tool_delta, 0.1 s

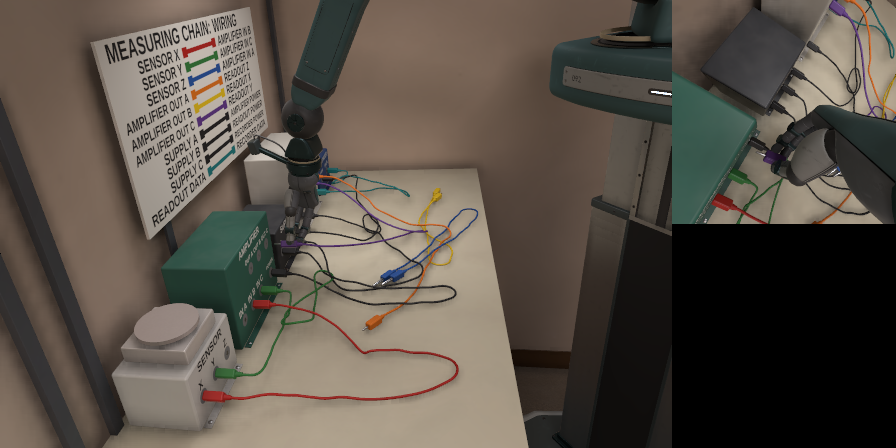R -128 452 873, -30 79 -54, 24 61 76, 8, tips 12 35 123, 24 56 125, 7 60 125. Base. Camera 567, -4 44 90, 100 9 0

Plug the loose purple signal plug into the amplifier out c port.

R507499502500501503492t503523491i498490496m499488494 B500500500
